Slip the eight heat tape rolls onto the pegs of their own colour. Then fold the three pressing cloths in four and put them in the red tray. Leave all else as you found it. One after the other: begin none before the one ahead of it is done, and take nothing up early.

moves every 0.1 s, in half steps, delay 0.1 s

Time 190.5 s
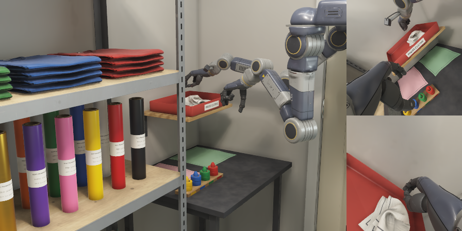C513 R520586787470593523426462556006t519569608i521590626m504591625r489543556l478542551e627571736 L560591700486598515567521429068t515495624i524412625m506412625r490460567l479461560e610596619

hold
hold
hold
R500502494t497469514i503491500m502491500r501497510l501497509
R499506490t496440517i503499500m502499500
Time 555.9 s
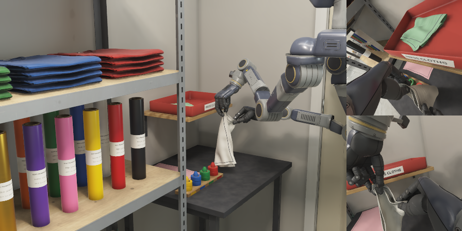C513 R568618744414550488468466588000t516537626i526547625m505547625r490540559l479540553e687618689 L553607735501600497595500530000t515461625i523450626m508449626r490457556l478458551e594591677

R504488500500494498500 L502494494506512504500
R504484500502492498500r499501499l500501499 L502494492508518504500
R502480500502492496500 L502494492510520503500
R502480500502492496500r500501499l500501499 L502496492512522503500
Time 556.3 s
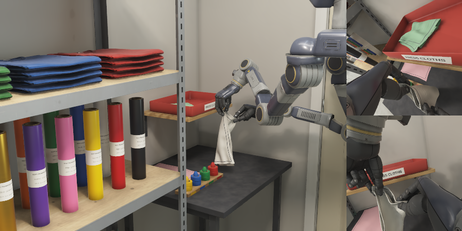C513 R568615744416552484462466586000t516537625i526547625m505547625r490541557l478541552e687619692 L553606735499600503598501518000t515461625i523450626m508449626r490457556l478458551e594596673

R504480500504492496500r500502499 L501496490510522503500
R504480498504492496500 L503496490510520503500
R502480498502492496500 L503494490510520503500
R502478500502492496500 L501494490510522503500
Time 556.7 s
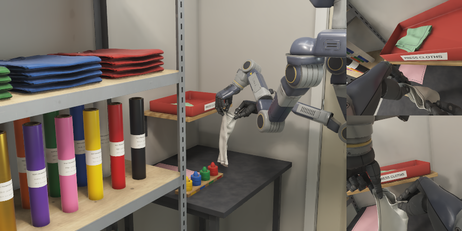C513 R569611744419555480456466583000t516537625i526547625m505547625r490543556l478542551e685620694 L554605733497599511600502502000t515461625i523450626m508449626r490457556l478458551e594602667

R504478500504494496500 L500494492510522503500
R504478498504494496500 L502496492510522503500
R502478498504494494500 L502496492512520505500
R502480500504494494500 L499496490512520505500
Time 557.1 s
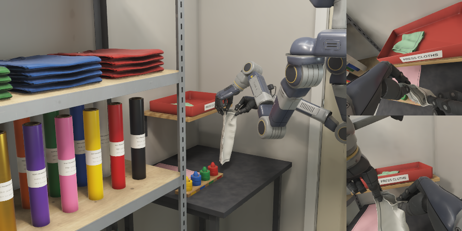C513 R570607744422558477451466580000t516537625i526547625m505547625r490543556l478542551e682620696 L554604732497598519599506486000t515461625i523450626m508449626r490457556l478458551e594607660

R504480500504494494500 L499494490510522503500
R502480498504494494500 L499494490510522503500
R500480496504496494500 L502494492510522503500
R502480496504496494500 L502494492510522503500
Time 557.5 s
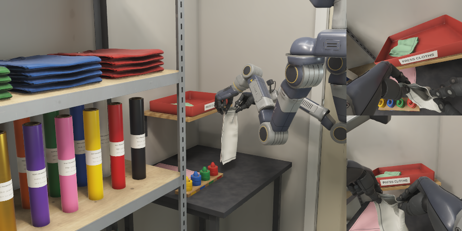C513 R570603744426563476446466577000t516537625i526547625m505547625r490543556l478542551e678621700 L553603731498596527595510471000t515461625i523450626m508449626r490457556l478458551e594611654

R502478498504494494500 L501494490510520503500
R502480500504494494500 L499496490512520503500
R502480500504494494500 L499494490510522503500
R502480500504494494500 L501490490510522505500
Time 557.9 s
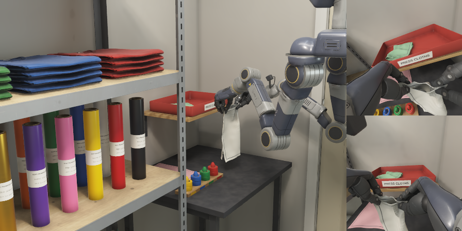C513 R570599744430567474441467574000t516537625i526547625m505547625r490543556l478542551e674621704 L553602730501594535589515457000t515461625i523450626m507449626r490457556l478458551e595614648

R502480498504496494500 L501484490508522507500
R502480498506496494500 L501478490506522508500
R502480496504494494500 L503474488506520508500
R500480496504494494500 L503472488507520510500
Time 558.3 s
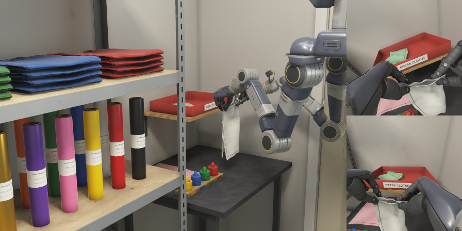C513 R570595744434571474437468571000t516537625i526547625m505547625r490543556l478542551e670621709 L554597728502592540580523444000t515461625i523450626m507449626r490457556l478458551e594615645

R500480498504496494500 L504472492505520510500
R500482498504496494500 L504474494504518508500
R500484498504496496500 L502476494504516506500
R500488498502496498500 L502482494504512506500
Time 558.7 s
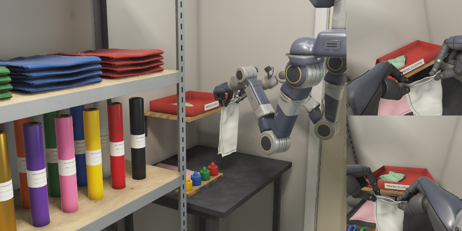C513 R570592744438574474434469568000t516537625i526547625m505547625r490543556l478542551e665620713 L554592727502590543570529435000t515461625i523450626m507449626r490457556l478458551e593615644

R502492498 L502488494502506504500
R504496498500500498500
L502496498
hold
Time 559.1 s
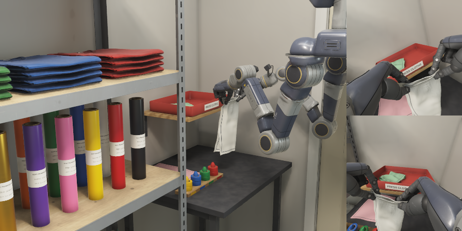C513 R570591744439575473433470567000t516537625i526547625m505547625r490543556l478542551e664620715 L554590727502590544567531433000t515461625i523450626m507449626r490457556l478458551e592615644

hold
hold
hold
hold
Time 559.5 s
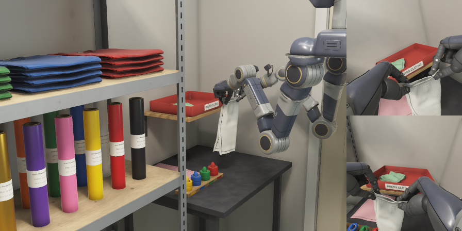C513 R570591744439575473433469567000t516537625i526547625m505547625r490543556l478542551e664620715 L554590727502590544568531433000t515461625i523450626m507449626r490457556l478458551e592615644

hold
hold
hold
hold
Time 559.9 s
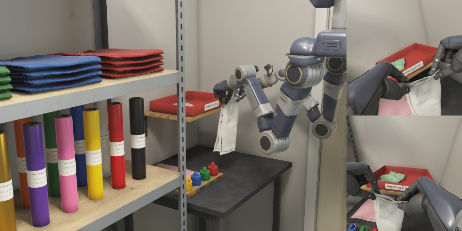C513 R570591744439575473433469567000t516537625i526547625m505547625r490543556l478542551e664620715 L554590727502590544568531433000t515461625i523450626m507449626r490457556l478458551e592615644

L502498498500502500500
hold
hold
hold
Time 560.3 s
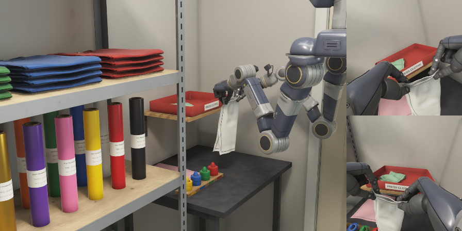C513 R570591744439575473433469567000t516537625i526547625m505547625r490543556l478542551e664620715 L554590727502590544567531433000t515461625i523450626m507449626r490457556l478458551e592614644

hold
R502488502502500502500 L502488500502500502500
R502474506504500504500 L502476502504500504500
R504460506506500506500 L504462504504500506500
R506450506506500506500 L506454506506500506500
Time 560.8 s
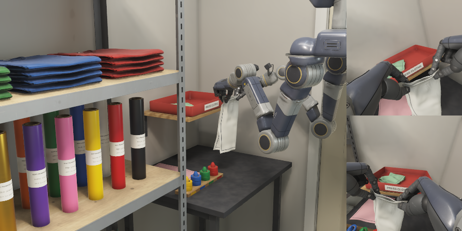C513 R570587745438574475433467567000t516537625i526547625m505547625r490543556l478542551e662619717 L554587727500589545567533433000t515461625i523450626m507449626r490457556l478458551e591613646

R504448508506502506500 L508448505506500506500
R502448508506502506500 L506448506506502506500
R502448508508500505500 L504448508506502508500
R504448508508500505500 L500450508506500508500
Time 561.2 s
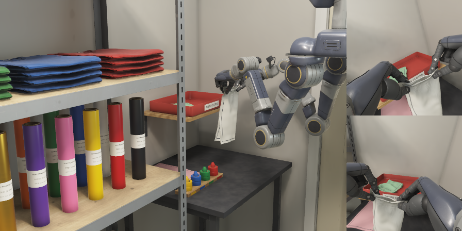C513 R571576747435573479435461565000t516538625i526547625m505547625r490543556l478542551e656616723 L555576729497587549564540435000t515461625i523450626m507449626r490457556l478458551e588610652

R506450508506502508500 L502450508506500508500
R510450507506502508500 L506446506508502507500
R508448507508500505500 L506444506508502507500
R504446508508500505500 L504446508506500506500
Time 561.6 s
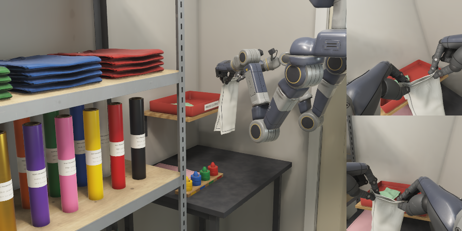C513 R572565749431571484438454564000t516537625i526547625m505547625r490543556l478542551e651613729 L556565732492584554562547436000t515461625i524450626m507449625r490457556l478458551e584605658

R504448508506500508500 L500448508506500506500
R504450508506502508500 L500450508508502507500
R506450508508502507500 L500450508509502509500
R506448508509500509500 L500448508509500509500
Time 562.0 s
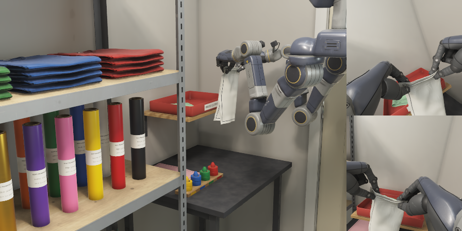C513 R572554752428568488441448561000t516537625i526547625m505547625r490543556l478542551e646608736 L556554734489580558559553439000t515461625i524450626m507449625r490457556l478458551e581599664

R506448508509500509500 L502448508509500509500
R506450508508500507500 L504448508508500507500
R504450508508500507500 L506450506508500507500
R505448510509502509500 L506450506511502509500
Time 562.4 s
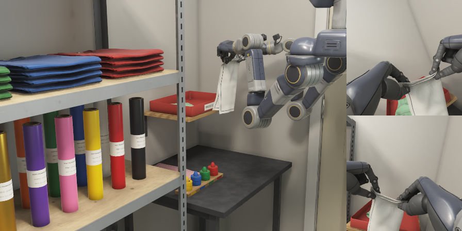C513 R573543754424564493444440558000t516537625i526547625m505547625r490543556l478542551e641602741 L556542737484576563555560442000t515461625i524450626m507449625r490457556l478458551e579594669

R505446510509502509500 L506452508511502509500
R507448510509500509500 L507452510508500507500
R506454506508500507500 L506456508508500507500
R506462504506500506500 L504462506506502508500
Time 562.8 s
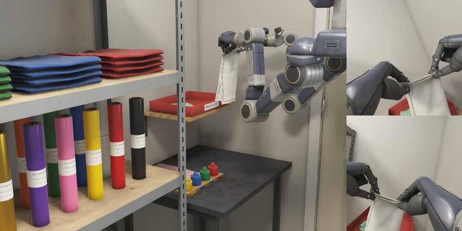C513 R574532757419559497449433554000t516538625i526547625m505547625r490543556l478542551e638596746 L557532740480570568551567446000t515461625i523450626m507449625r490457556l478458551e578589672

R504470504506500506500 L502470504506502506500
R502478502 L500478504
R500488500 L502486500502500502500
R500496498500500502500 L502494498
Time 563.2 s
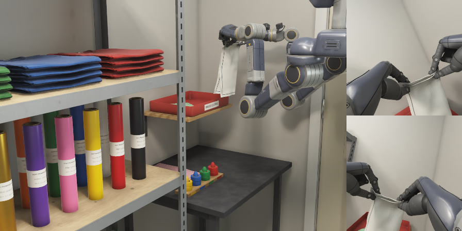C513 R574526758418557499451430552000t516538625i526547625m505547625r490543556l478542551e636593749 L557526741478567571548570448000t515461625i523450626m507449625r490457556l478458551e577586674

R502498496
hold
hold
hold
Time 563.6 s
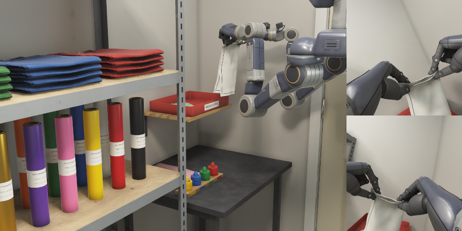C513 R574526758417556499451429552000t516538625i526547625m505547625r490543556l478542551e636593748 L557526741478567571548571448000t515461625i523450626m507449625r490457556l478458551e577586674

L500500494
hold
hold
L502498496
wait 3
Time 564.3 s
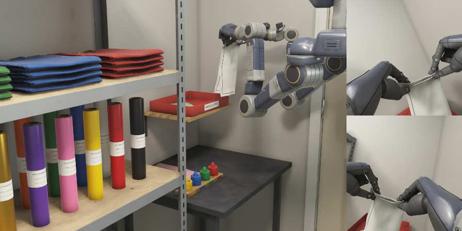C513 R574526758417556499451430552000t516538625i526547625m505547625r490543556l478542551e636593748 L557526741478567571548571448000t515461625i523450626m507449625r490457556l478458551e577586674

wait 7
B503500500
B512500500
B524501500
B533501500
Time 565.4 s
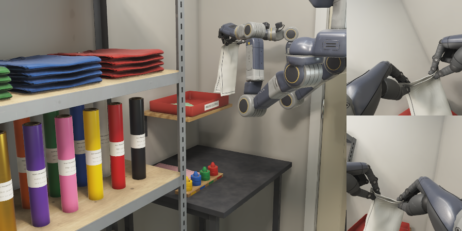C513 R572525760417556500452429551000t516538625i526547625m505547625r490543556l478542551e632593751 L555525743477567571547571448000t515461625i523450626m507449625r490457556l478458551e573586677

B534501500
B528501500
B515501500
hold
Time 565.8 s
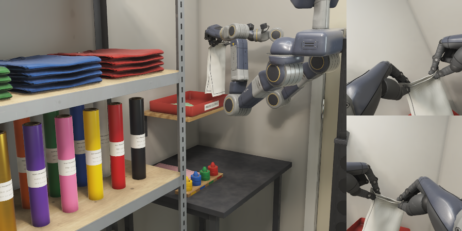C513 R558527769418557499451430552000t516538625i526547625m505547625r490543556l478542551e623593758 L541527752478568570548570448000t515461625i523450626m507449625r490457556l478458551e563586683

hold
hold
hold
hold
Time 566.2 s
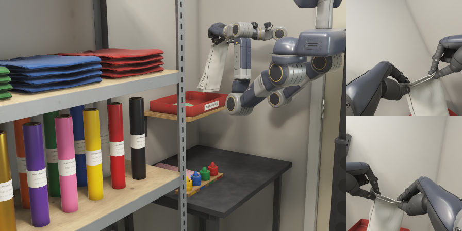C513 R562525766417556500452429551000t516538625i526547625m505547625r490543556l478542551e623593758 L546525750477567571547571448000t515461625i523450626m507449625r490457556l478458551e564586683

hold
hold
hold
hold
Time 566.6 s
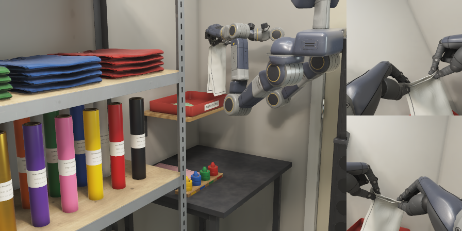C513 R560526767417556499451430552000t516538625i526547625m505547625r490543556l478542551e623593758 L544526751478567571548571448000t515461625i523450626m507449625r490457556l478458551e564586683

R502498496
R498500500 L498500500
R494502504 L494504504
R495502508 L492504506
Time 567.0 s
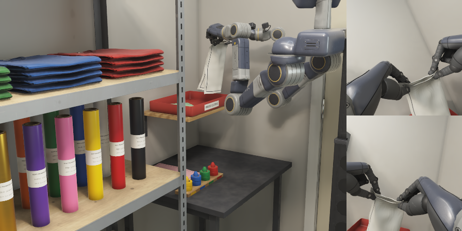C513 R560526768417556499451430552000t516538625i526547625m505547625r490543556l478542551e623593758 L544526751478567571548571448000t515461625i523450626m507449625r490457556l478458551e564586683

R495502512 L493504508
R493502516 L491506511
R489504519 L489506515
R487504519 L487506517
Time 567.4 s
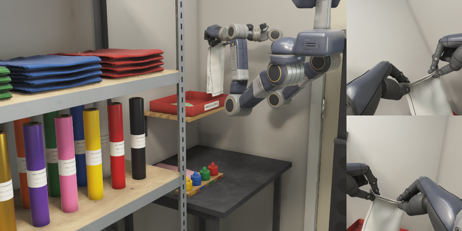C513 R558527772417556499451430552000t516538625i526547625m505547625r490543556l478542551e624594757 L542528754478567571548571448000t515461625i524450626m507449625r490457556l478458551e564587683

R489504517 L487506517
R489504517 L487508517
R489506517 L489508515
R489506515 L489508515
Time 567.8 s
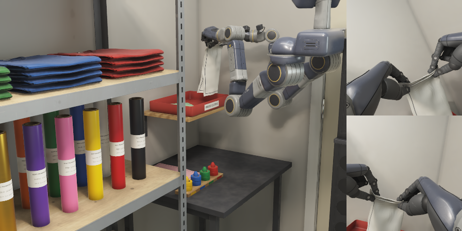C513 R555529776417556499451430552000t516538625i526547625m505547625r490543556l478542551e624595757 L539530759478567571548571448000t515461625i524450626m507449625r490457556l478458551e564587682

R489508513 L489508515500500500500
R487508513500500500500 L487510513
R487510511498500498500 L487512511500500498500
R489510511 L489514511
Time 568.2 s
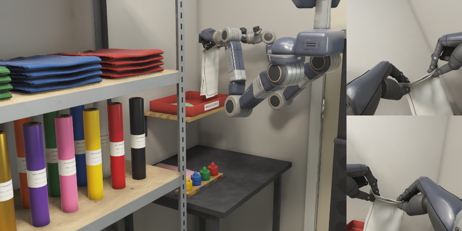C513 R552531780418557499451430552000t516538625i526547625m505547625r490543556l478542551e625595757 L536532763478568570548570448000t515461625i523450626m507449625r490457556l478458551e564588682

R491512509 L489514511
R491516509 L487514511498500500500
R491518509500500498500 L489514509
R491516509498500498500 L491514509500500498500
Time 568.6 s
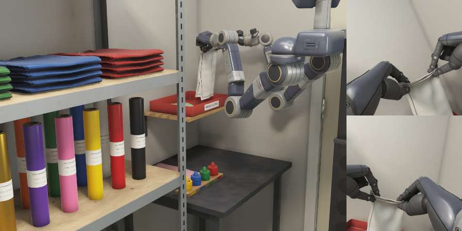C513 R550535782418558498450431553000t516538625i526547625m505547625r490543556l478542551e626597756 L533536766479569570549569447000t515461625i523450626m507449625r490457556l478458551e564588681

R493512508 L492514506500500498500
R494510506 L494512504
R496508504 L494508502
R496506502 L494504502500500500500
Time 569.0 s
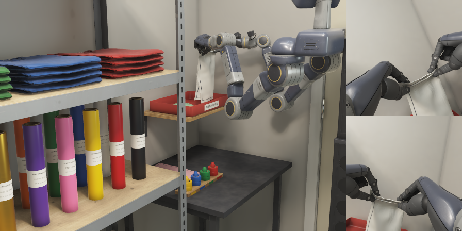C513 R548537784419558498450432553000t516538625i526547625m505547625r490543556l478542551e626598755 L531539768479569569549569447000t515461625i523450626m507449625r490457556l478458551e564590680

hold
R502498496500500498500
R502498496
hold
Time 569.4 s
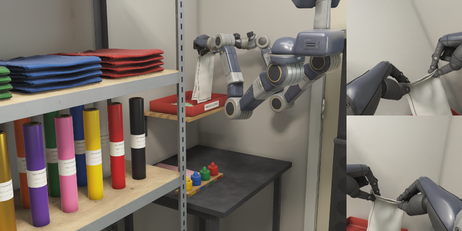C513 R548538785419559498450432553000t516538625i526547625m505547625r490543556l478542551e626598755 L531539768479569569549569447000t515461625i523450626m507449625r490457556l478458551e564589680

hold
hold
hold
hold
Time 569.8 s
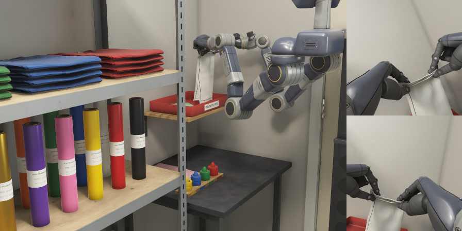C513 R548538785419559498450432553000t516538625i526547625m505547625r490543556l478542551e626598755 L531539768479569569549569447000t515461625i523450626m507449625r490457556l478458551e564589680

hold
hold
hold
hold
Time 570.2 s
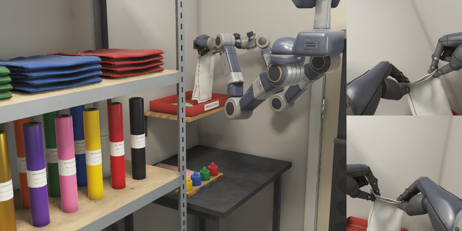C513 R548538785419559498450432553000t516538625i526547625m505547625r490543556l478542551e626598755 L531539768479569569549569447000t515461625i523450626m507449625r490457556l478458551e564589680

hold
hold
hold
hold
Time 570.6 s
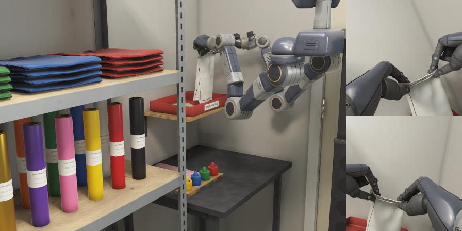C513 R548538785419559498450432553000t516538625i526547625m505547625r490543556l478542551e626598755 L531539768479569569549569447000t515461625i523450626m507449625r490457556l478458551e564589680

hold
hold
hold
hold
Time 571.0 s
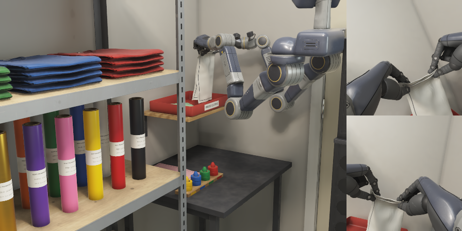C513 R548538785419559498450432553000t516538625i526547625m505547625r490543556l478542551e626598755 L531539768479569569549569447000t515461625i523450626m507449625r490457556l478458551e564589680

hold
hold
hold
hold
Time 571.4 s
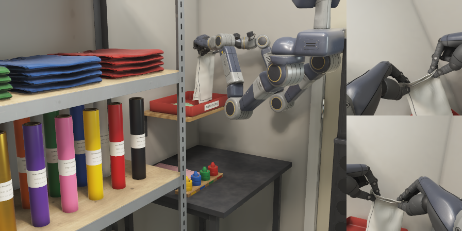C513 R548538785419559498450432553000t516538625i526547625m505547625r490543556l478542551e626598755 L531539768479569569549569447000t515461625i523450626m507449625r490457556l478458551e564589680

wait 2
R502506498 L502506498498500500500
R500514502498500500500 L500514502498500498500
R496522506498500498500 L496522506
R491528511 L493526510498500498500
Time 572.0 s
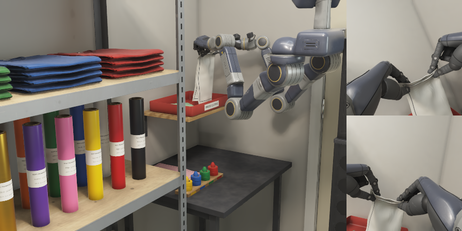C513 R547540785419559497450433554000t516538625i526547625m505547625r490543556l478542551e627600754 L531541769480570569550568446000t515461625i523450626m507449625r490457556l478458551e564590680

R485524513498500498500 L487526515498500498500
R483518517498500498500 L483518517498500498500
R481514519498500498500 L481516517498500498500
R481514521498500498500 L481512517498500498500
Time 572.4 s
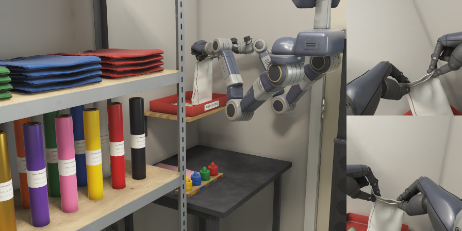C513 R544545789420560496448434555000t516538625i526547625m505547625r490543556l478542551e628600753 L528546773481572567551566444000t515461625i523450626m507449625r490457556l478458551e564590680

R479514519498500498500 L479514517
R479514519 L479514517500500498500
R479516517498500498500 L481516517500500498500
R481516515 L481516515500500498500
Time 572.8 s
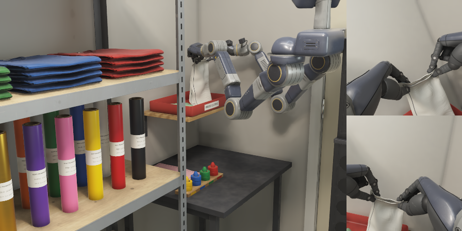C513 R539549794421561495447436556000t516538625i526547625m505547625r490543556l478542551e627599754 L523550778482573566552564444000t515461625i523450626m507449625r490457556l478458551e563589680

R483516517 L481516515
R483516517 L483516515500500500500
R483518517500500498500 L483518515498500500500
R483520515 L483520515498500498500
